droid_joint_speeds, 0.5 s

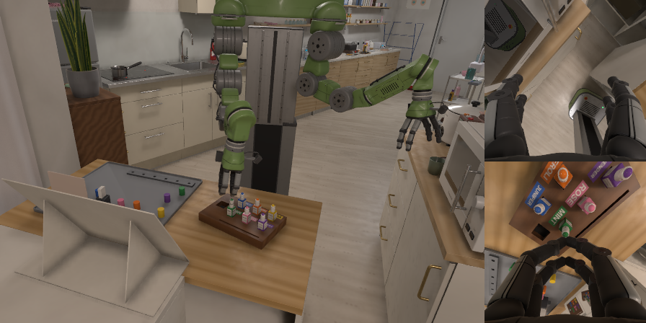R joints -10 25 14 77 105 155 107, 580 -148 125, 3 -14 -99, 98 22 0, 0, tips 18 -3 146, 18 7 147, -18 5 146, -18 -5 146. L joints 45 -16 84 60 69 -158 140, 390 510 253, 15 15 -98, 46 -89 -6, 126, tips 18 74 147, 18 -74 147, -18 -74 147, -18 74 147. Torso joints 805. Base. Camera 1491 -75 672, -90 -3 -43, -5 100 4

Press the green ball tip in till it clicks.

[0.00, 0.03, -0.12, 0.02, 0.14, -0.16, 0.15, 1.00, 0.000, 0.009, -0.006, 0.000, -0.010, -0.008, 0.000, -0.010, -0.008, 0.000, 0.011, -0.008, 0.00, 0.00, 0.00, 0.00, 0.00, 0.00, 0.00, 0.00, 0.000, 0.000, 0.000, 0.000, 0.000, 0.000, 0.000, 0.000, 0.000, 0.000, 0.000, 0.000, 0.000, 0.000, 0.000, 0.000]
